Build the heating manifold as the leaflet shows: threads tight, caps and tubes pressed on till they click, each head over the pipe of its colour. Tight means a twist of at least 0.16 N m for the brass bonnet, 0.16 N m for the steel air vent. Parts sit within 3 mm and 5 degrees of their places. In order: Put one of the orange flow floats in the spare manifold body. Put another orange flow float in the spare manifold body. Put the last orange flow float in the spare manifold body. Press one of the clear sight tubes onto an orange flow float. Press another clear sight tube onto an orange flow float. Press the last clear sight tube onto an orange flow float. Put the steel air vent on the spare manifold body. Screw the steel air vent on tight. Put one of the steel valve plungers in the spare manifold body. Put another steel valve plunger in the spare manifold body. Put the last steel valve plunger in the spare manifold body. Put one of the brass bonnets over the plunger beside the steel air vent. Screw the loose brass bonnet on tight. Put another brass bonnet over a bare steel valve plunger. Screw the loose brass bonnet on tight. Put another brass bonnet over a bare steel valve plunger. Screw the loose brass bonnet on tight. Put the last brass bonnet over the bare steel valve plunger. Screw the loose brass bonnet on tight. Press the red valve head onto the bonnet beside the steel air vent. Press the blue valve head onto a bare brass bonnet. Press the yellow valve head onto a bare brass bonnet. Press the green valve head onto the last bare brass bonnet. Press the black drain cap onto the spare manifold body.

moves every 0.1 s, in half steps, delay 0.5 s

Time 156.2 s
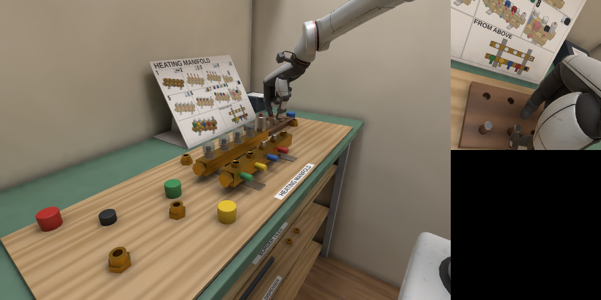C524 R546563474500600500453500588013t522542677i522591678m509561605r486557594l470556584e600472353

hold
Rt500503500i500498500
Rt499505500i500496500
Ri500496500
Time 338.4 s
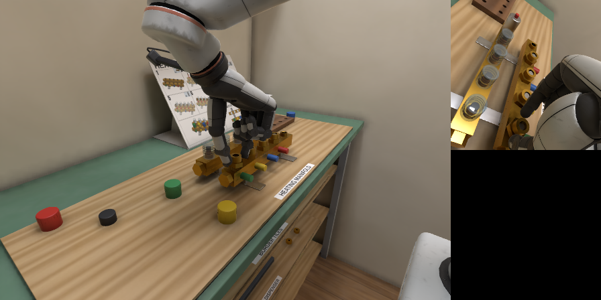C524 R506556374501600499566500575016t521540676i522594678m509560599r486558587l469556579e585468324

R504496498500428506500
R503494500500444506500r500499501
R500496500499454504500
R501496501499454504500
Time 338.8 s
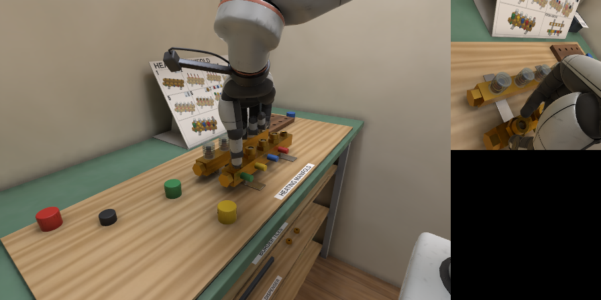C524 R506556374502600500492501600016t521540676i522594678m509560603r486558591l469556582e609464319

R501496501500456503500
R503496503500458503500
R500498503497460503500
R500498503497460503500
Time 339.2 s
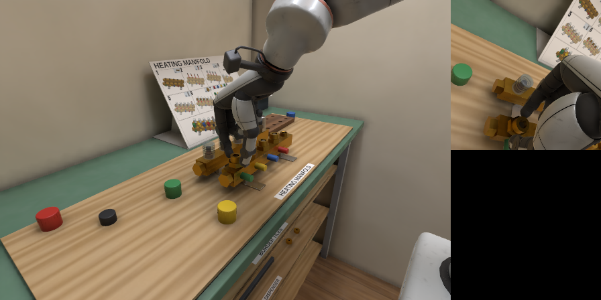C524 R506556373502600500440501580017t521540676i522594678m509562605r486558593l470555584e622464314

R501498501499460501500
R501498501499460501500
R501498501499456501500
R499496501497452503500
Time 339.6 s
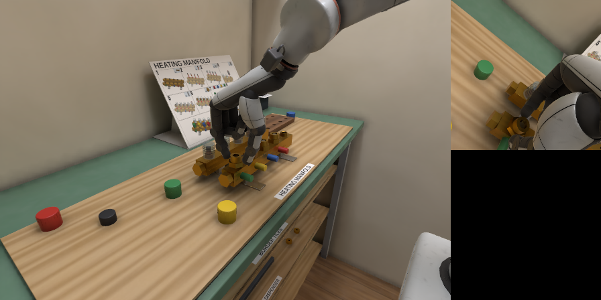C524 R506556373501600501417501555017t521540676i522594678m509562605r486557593l470555584e623464312

R499498501497452503500
R499498501499452501500
R501498501497444500500
R501498501497434500500
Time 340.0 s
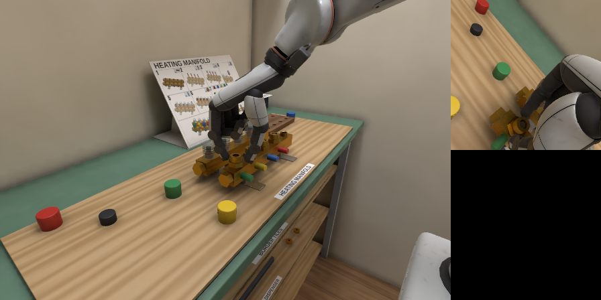C524 R506556373501600501404501527017t521540676i522594678m509562605r486557593l470555584e620464312

R501498501497428500500
R501500501497420497500
R501500501497412497500
R500500500497414497500
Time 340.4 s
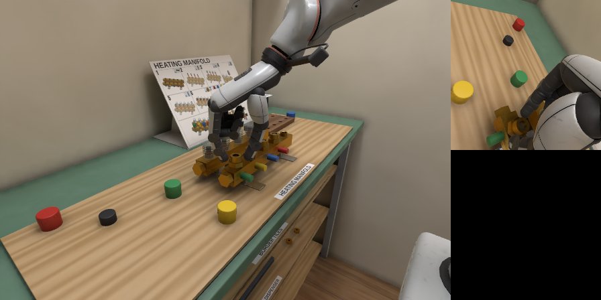C524 R506556373500600501400500491017t521540676i522594678m509562605r486557593l470555584e614464317

R499500501497428497500
R500500500497452497500t500505500i500495500
R500500500497474497500t500510500i501489500
R503498500498488496500t500511500i501487500
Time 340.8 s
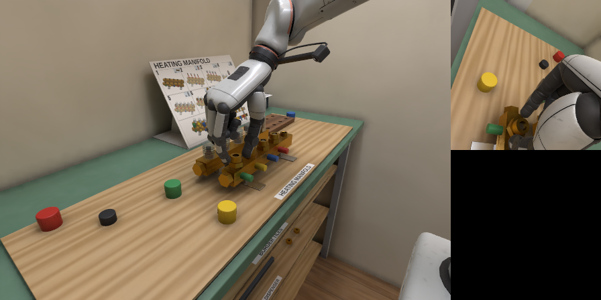C524 R506555373499600501420500440017t521540676i522594678m509562605r486557593l470555584e602465328

R503498500500494497500t500502500i500497499
R503500500499508499500t501507497i501492496m500500497r500500498l500500498
R503500500499536499500t502515495i502485494m500499495r500500496l501500496
R503498500500564500500t502518494i503482494m500500495r500500496
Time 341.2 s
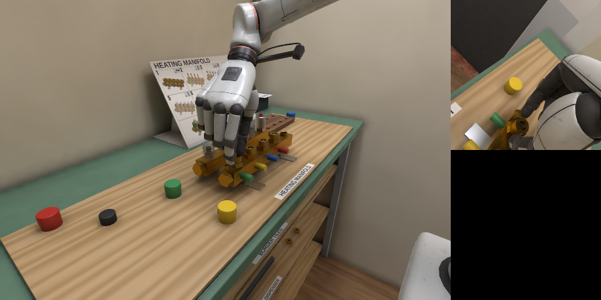C524 R506556373498600501462500408016t521541676i522593678m509562605r486557593l470555584e590469339

R503496500501584501500i503483494m500500495r500500496l501501496
R503496500501592501500t503519494i503482494m500500496r500500496l501501496
R504496498503586503500m500500496r500501496
R504496498502580504500m500500496r500501496l500501497
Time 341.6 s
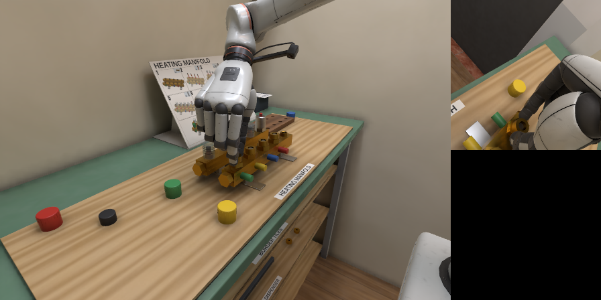C524 R506556373500600500465500406008t521546677i522587678m509562605r486557593l470555584e588470340

R503496500502574504500m500500496r500501496l500501497
R503496500503564503500m500500496r500501496l500501497
R504496498504552501500m500500496r500501496l500501497
R503496500504550501500m500500496
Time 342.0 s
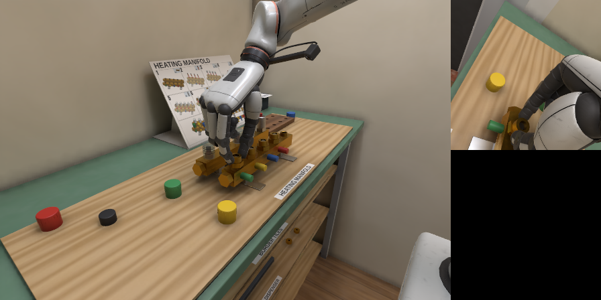C524 R506556374502600499420501440006t520547676i522586677m509562599r486557588l470556579e600465330

R503496500503550503500m500501497r499502498l500501498
R503496500501546501500
R503496500503542500500
R503498500503542500500
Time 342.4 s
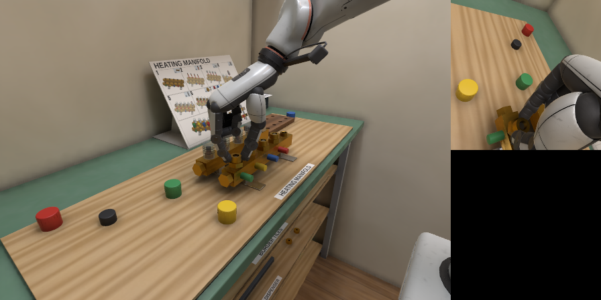C524 R506556374501600498400501491006t520547676i522586678m509562594r486558583l470558575e613464318

R504496498503542500500
R504496498503540500500
R503498500503542500500
R503498500500544500500
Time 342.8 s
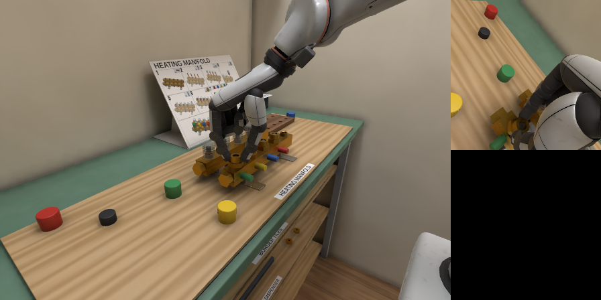C524 R506556374500600499404501527006t521547676i522586678m509563590r486560580l469559572e620464313

R501498499500546500500
R501498499501548499500
R503498500501548499500
R503498500501558499500
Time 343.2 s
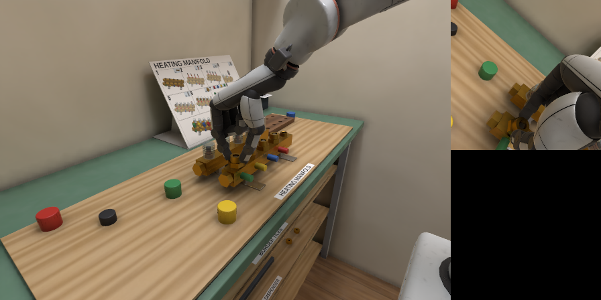C524 R506556374500600500417500555006t521548676i522587678m509563590r486560580l469559572e623464312

R500498500501576499500
R500498500500590497500
R501498499500596497500
R501498499500600497500
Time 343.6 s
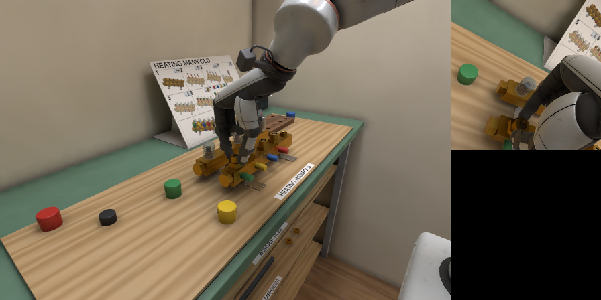C524 R506556374499600499440500580006t521548676i522587678m509563590r486560580l469559572e623464314

R501498501500604497500
R501498501500608497500
R501498501497610497500
R501498501497612497500
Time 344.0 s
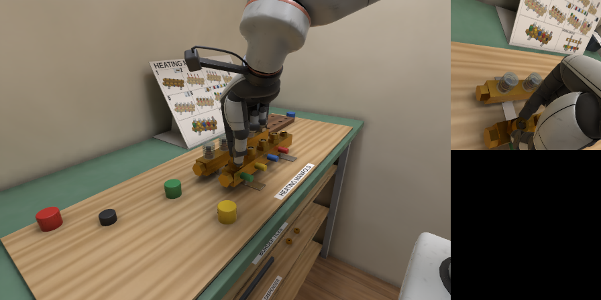C524 R506556374499600500490500600006t522548676i522587678m509563590r486560580l469559572e611464318

R501498501497612497500
R501498501499610499500
R501498501497610500500
R503498500497606500500
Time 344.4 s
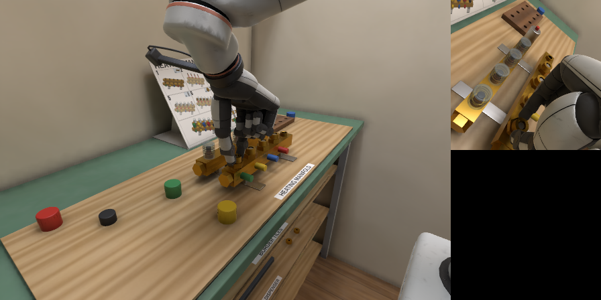C524 R506556373499600501563500578006t522547676i522586678m509563590r486560580l469559572e588467323

R503498500497586500500
R503498500499564501500
R503496500499536501500
hold
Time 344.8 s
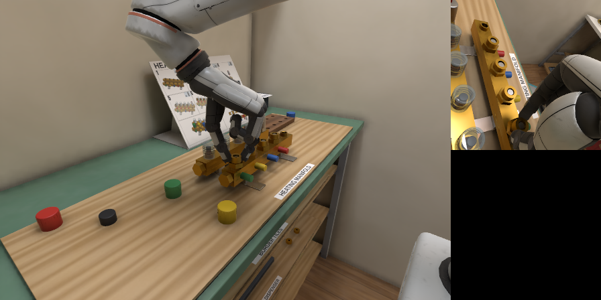C524 R506556373500600501600500505006t521547676i522586678m509563590r486560580l469559572e569477333

hold
R504498498499506501500t502513496i502486496r500501499
R503498500499510501500t501505499i501495499
R503498500499504501500t500499500i500501500r500499500
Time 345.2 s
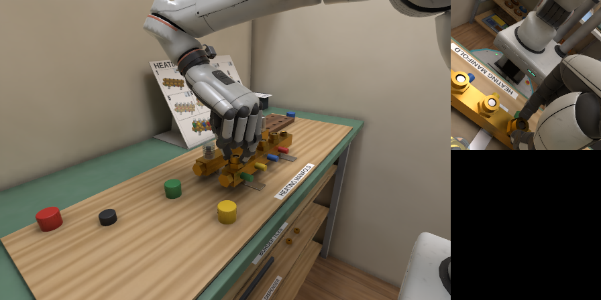C524 R505556374501600501582500443006t521547676i522586678m509563590r486560580l469559572e566481341

R503498500500492500500i500502500r500499500
R503498500500470500500t500499500i499502500
R503498500501446501500t500498500i499502500
R503498500501422501500t500496500i500504500
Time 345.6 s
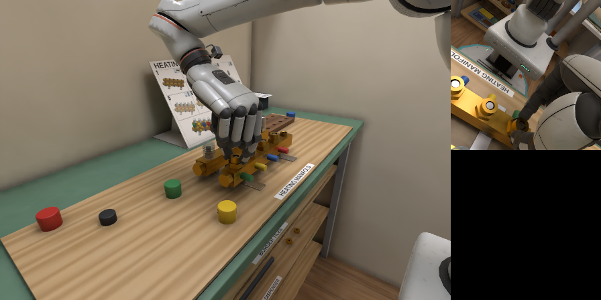C524 R506556373501600500578499438006t521547676i522586678m509563590r486560580l469559572e567481342

R503498500500404500500
R501498499501396499500t500497500i500502500m500499502r500500502l500499502
R501498499503398500500i499501500m500497505r500499505l500499504
R501496499503396500500m500499510l500498504
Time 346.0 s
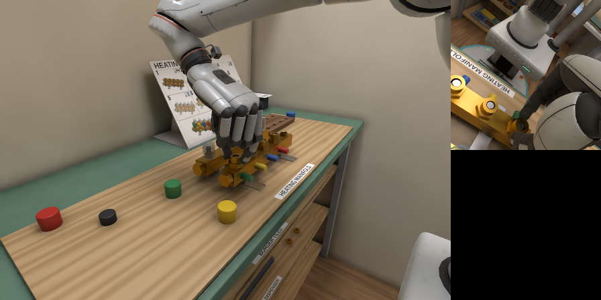C524 R506556374500600500583499444010t521545676i522588678m509563590r486560580l469559572e566481341

R503494500503396500500t500499500m500499507r500498509l501498508
R503496500503394500500l501499505
R503496500501396501500m499500503r500499506l501500505
R503494500501398501500m499500503r500500503
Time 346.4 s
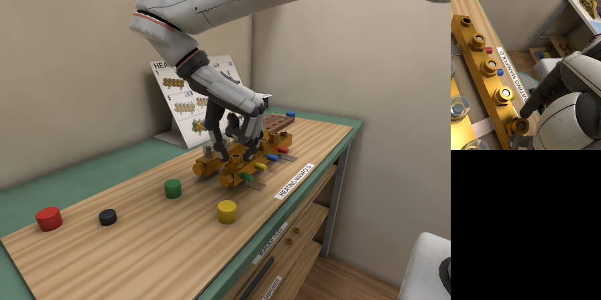C524 R506556374500600499600500507015t521541676i522592678m509563590r486560580l469559572e570476333

R503494497500396503500r500500503l500500502
R503496497502400504500m500500503l500500502
R503496500502402504500m500500503
R503496500500416506500m500500503l501499501
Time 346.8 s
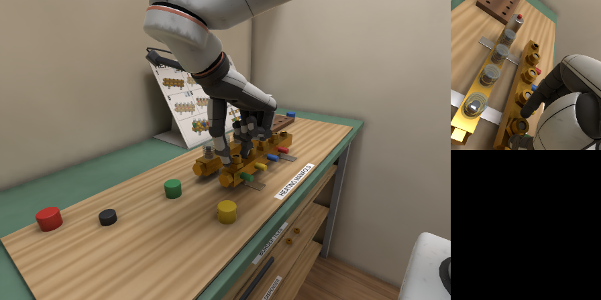C524 R506556374501600499565500576016t521540676i521593678m510561598r486557589l469556580e586468324

R503498500500430506500m500501503l501499501
R503498500499438504500
R501498501500444503500
R501496501500454503500
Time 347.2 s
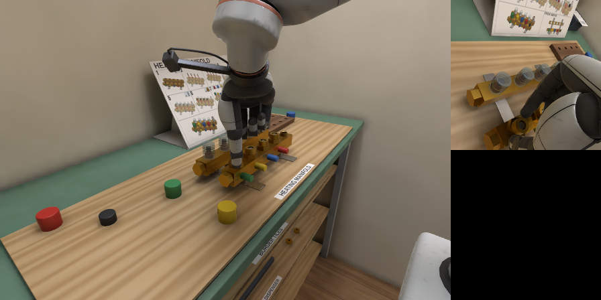C524 R506556374502600500493501600016t521540676i521593678m509561601r486557593l469556583e609464319

R501496501499460504500
R501498501499460504500
R501498501500460503500
R503498503499460501500
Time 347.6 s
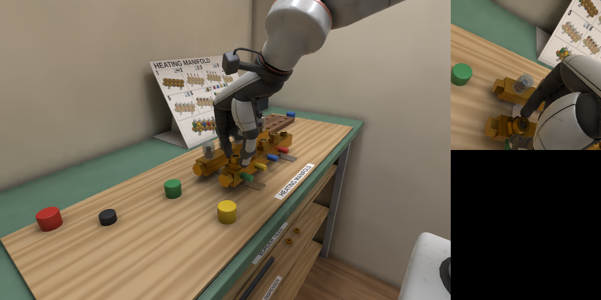C524 R506557373502600500440501580016t521540676i521593678m509561605r486557594l470555584e621464314

R502498504499462501500
R500498503499460501500
R500498500499460501500
R500498500497460503500
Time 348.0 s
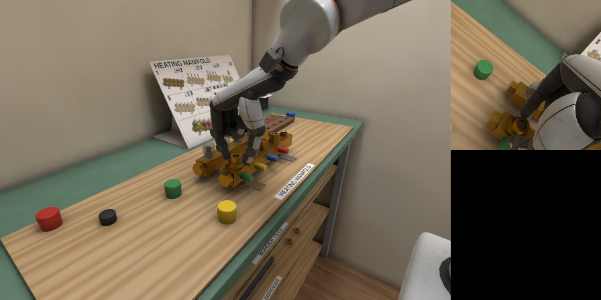C524 R506556373501600500417501556016t521540676i521593678m509561605r486557594l470555584e623464312

R501500501499456501500
R501498501499448501500
R501498501497442500500
R501498501497440500500
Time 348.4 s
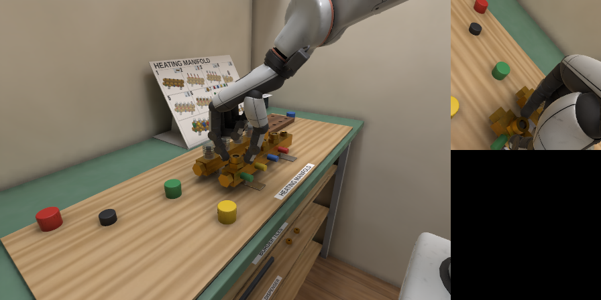C524 R506556374501600501404501528016t521540676i521593678m509561605r486557594l470555584e620464313

R501500501497430500500
R501500501497420497500
R499500501497414497500
R499500501497408497500
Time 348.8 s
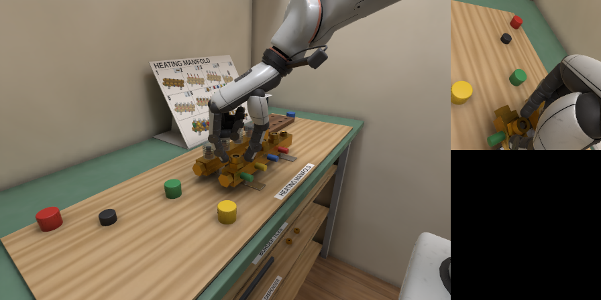C524 R506556373500600501400500493016t521540676i521593678m509561605r486557594l470555584e614464316

R501500501497414497500
R501500501497430495500
R501500501497454495500t500504500i500494500
R500500500498478496500t500510500i501489500
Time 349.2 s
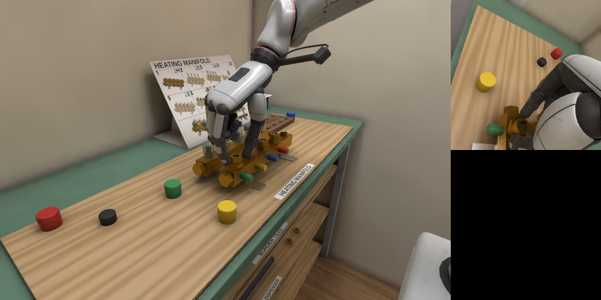C524 R506556373499600501418500443016t521540676i521593678m509561605r486557594l470555584e603465327

R501500499500490497500t500511500i501488500
R503500500500494497500t500509500i500497500
R503500500499512499500t501504498i501493497m500500499r500500499l500500499
R503500500499540499500t502511495i503486494m500500496r500500496l501501496
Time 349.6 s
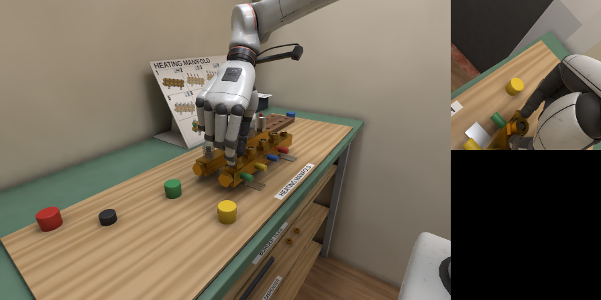C524 R506556373498600501467500406016t521540676i521593678m509561605r486557594l470555584e588470339

R503500500500566500500t502517493i503480492
R504498501501586501500i503482494m500500495r500500496l501501496
R506496500501596501500t503518495i503482494m500500495r500500496l501501497
R506496500502594504500r500500496l500501497
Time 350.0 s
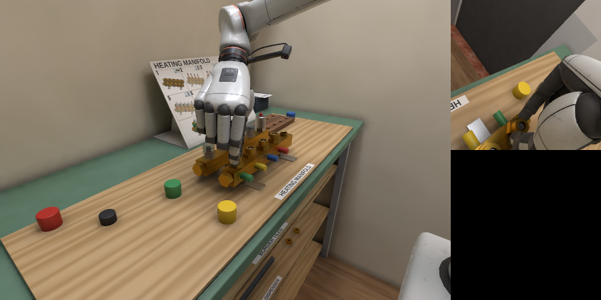C524 R506556373500600500479500402007t521546677i522587679m509561605r486557594l470555584e585472342

R506496500502588504500m500500496r500501496l500501497
R506496500503578503500t505518495m500500496r500501496l500501497
R504498498503568503500
R504498498503560503500t505517495m500500496r499501496l500501497
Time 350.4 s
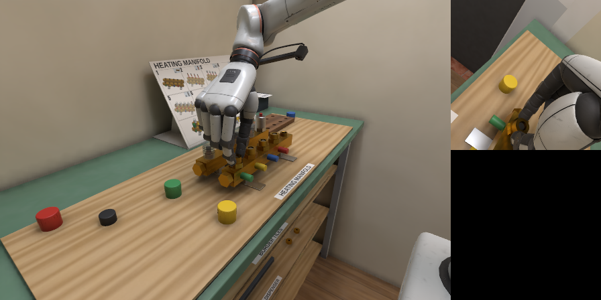C524 R505556373501600499439500421006t520546676i522585677m509562601r486557590l470556580e594468335

R506498500504558501500m500500496l500501497
R504498498504550501500
R504498498501544501500m500501497r500502498
R503498500501542501500
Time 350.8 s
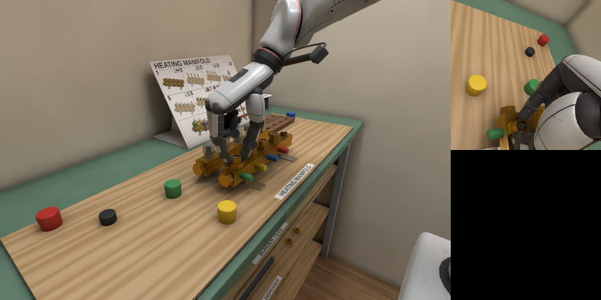C524 R505556374501600498403501474006t519547676i523586678m509562596r486558585l470558576e609464322

R503498500503540500500
R504498498503540500500
R504498498503540500500
R503498500500542500500
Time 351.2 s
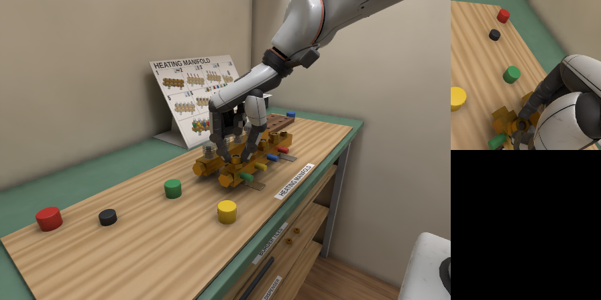C524 R506556374500600499401501516006t520547676i523586678m509562591r486558581l469559573e618464314

R501498499500542500500
R501498499501542499500
R501498499501542499500
R501498499501546499500
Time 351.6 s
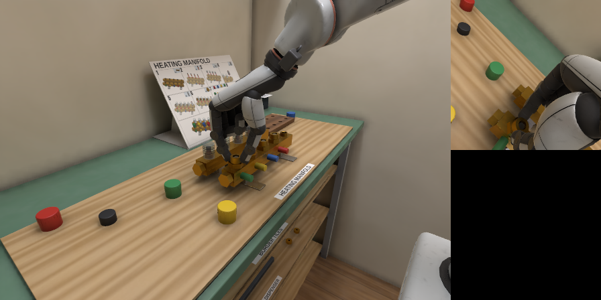C524 R506556374500600499411500545006t521547676i523586678m509563589r486560580l469559572e622464312

R501498499501558499500
R501498499501568499500
R501498499501576499500
R500498500501586499500
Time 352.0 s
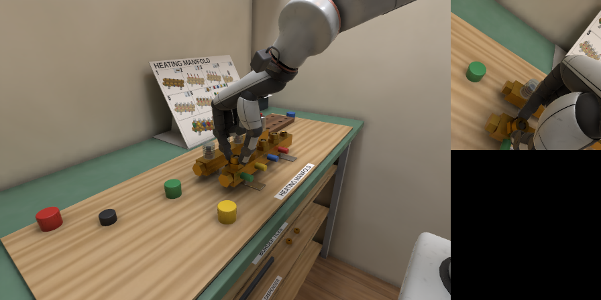C524 R506556374500600499429500570006t521547676i523586678m509563589r486560580l469559572e623464313

R500498500500592497500
R500498500500580497500
R499498499500562497500t504517495i502481494m500501500r499501499
R501498499499534499500
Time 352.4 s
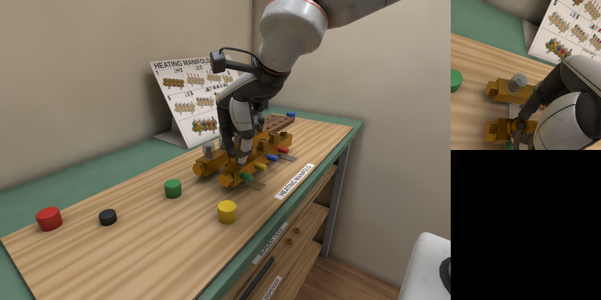C524 R506556374499600500464500593006t521547676i523586678m509563589r486560580l469559572e618464316

R501498499499512499500
hold
hold
R501498499500500500500t504513496i502485495
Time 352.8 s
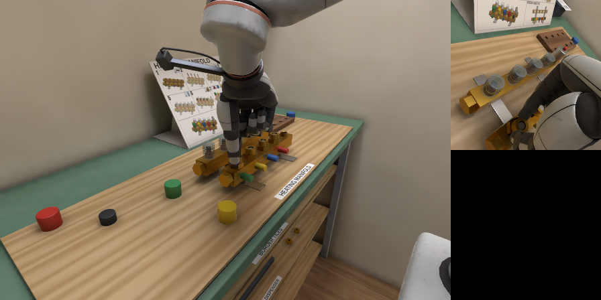C524 R506556374499600500526500597006t521547676i523586678m509563589r486560580l469559572e600465320

Rt501504499i500495499
Rt500499500i500501500
Rt500499500i500501500
Rt500498500i500501500
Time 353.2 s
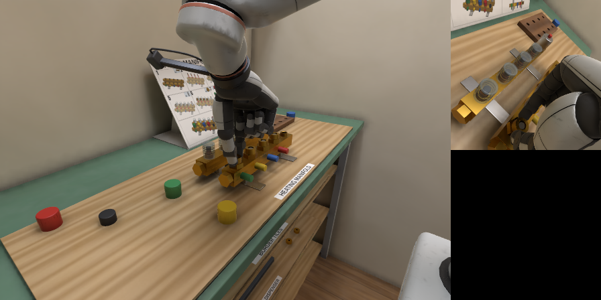C524 R506556374500600500540500592007t521547676i522586678m510564589r485561580l469559572e595466321

Rt501497500i500501500
Rt500494500i499506499m500499502r500499502l500499502
Rt500494500i499508499m500501505r501496504
Rm499500507r500498508l501497507
Rt501497501i500502500m500496508r500499506l501498504
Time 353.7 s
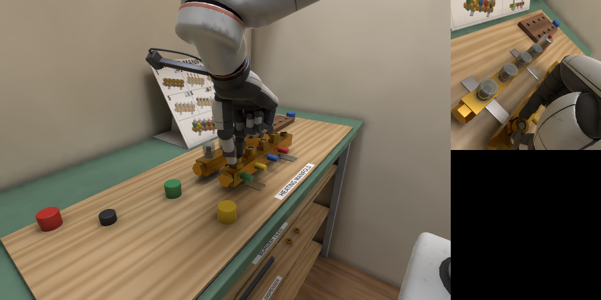C524 R506556373500600500540500592009t521546676i522589679m510564589r485561580l469559572e595466321

R503500503m499498509r500500504l501497505
R503504503500494500500r500500503l501498504
R503510500500490500500m500502505r500500503
R501510499m500500503r500500503
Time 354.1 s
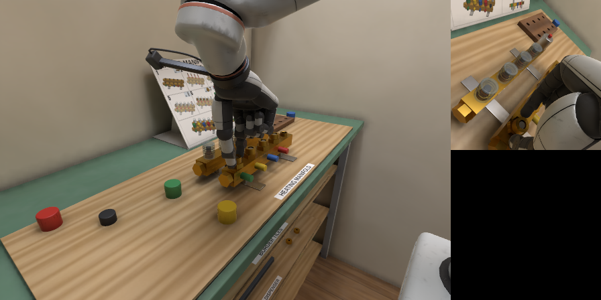C524 R506556373500600500540500592019t521540676i521595678m510564593r486558582l469558574e595466321

R501506501m500500503r500500503l501500502
R501502501r500500503l500501502
Rt500503500i500499500r500500503l500501502
Rt500509500i500493501
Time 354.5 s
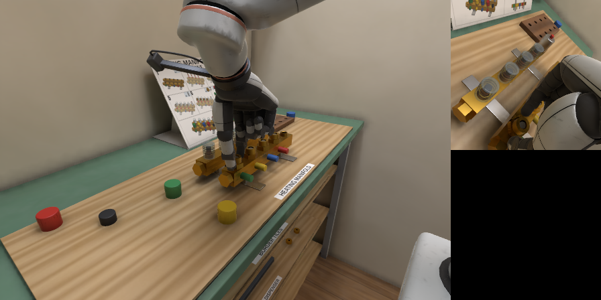C524 R506557374501600500537500593020t521537677i522596678m509562602r486557589l470554581e595466321

Rt500512500i500490501
Rt500510500i501488500
Rt500505498i500495498
Rt501514494i502486494m500500496r500500496l501501497
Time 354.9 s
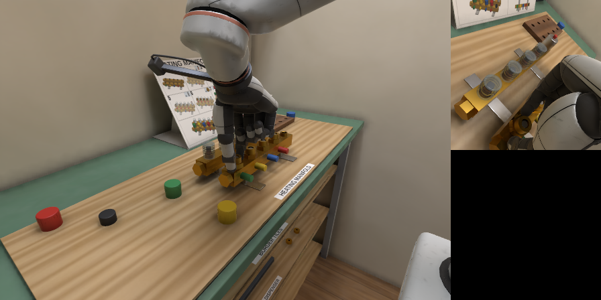C524 R506559374500600500536499593020t521537677i522596678m509561605r486557593l470555584e595465321

R503504500499502501500t502524491i504477491l501501496
R503502500499514501500t502526491i504475491m500500495r500500496
R503502500500526500500t502526491i504475491m500500495r500500496l501501496
R501502501499534499500r500500496
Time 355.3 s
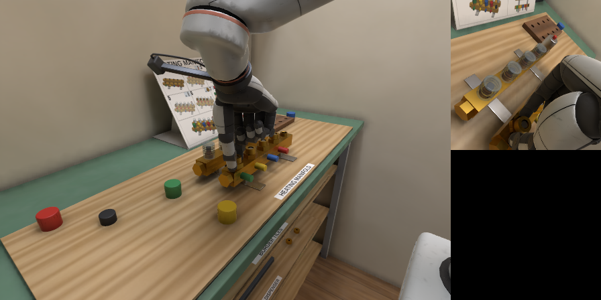C524 R506558374500600501536499593011t521543678i522591680m509562605r486557594l470555584e595465321

R503502500499536499500t505526492m500500496r500500496l501501497
R503500500499534499500m500500496r500501496l500501497
R504500498499534499500
R504500498500534500500t508527492m500500496r499501496l500501497
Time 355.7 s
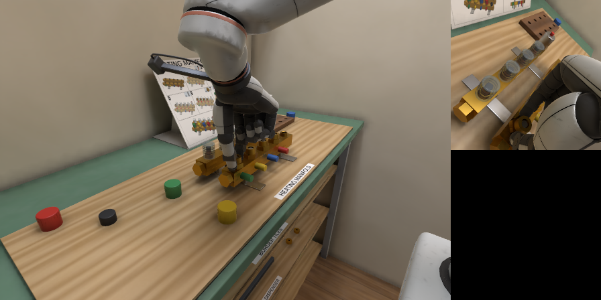C524 R506559374499600501543500590010t521545676i522589678m509562601r486557590l470556581e595466321

R504500498500534500500i503476492m500500496r499501496l500501497
R504500498499530499500
R504500498499522499500t510527491m500501497r500502498l500501498
R505500497499512499500
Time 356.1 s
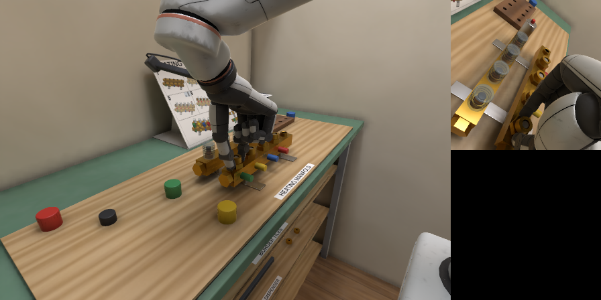C524 R505559374500600500564500577010t518545676i522589677m509562595r486558585l470558576e587468323

hold
Rt511527491m500501499r499502499
R505500497500502500500
hold
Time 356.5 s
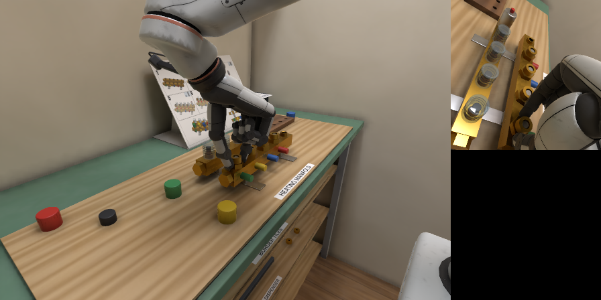C524 R505559374500600500579500561009t516545676i522589678m509562591r486559581l469559573e581470325

hold
R503498500500500500500
Rt512527491i503477492
hold
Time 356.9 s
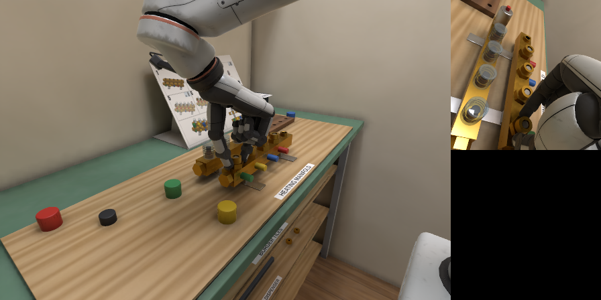C524 R506558374500600500581500559010t517545676i522589678m509564589r486561580l469559572e579471326

hold
R503498500500500500500
hold
hold
hold
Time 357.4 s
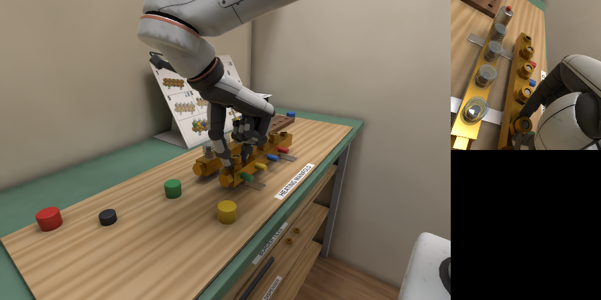C524 R506558374500600500581500559011t518545676i522589677m509564589r485561579l469559572e580471326

Rt512526492i503478493
Rt506513497i501489497
Rt500499500i500501500
hold
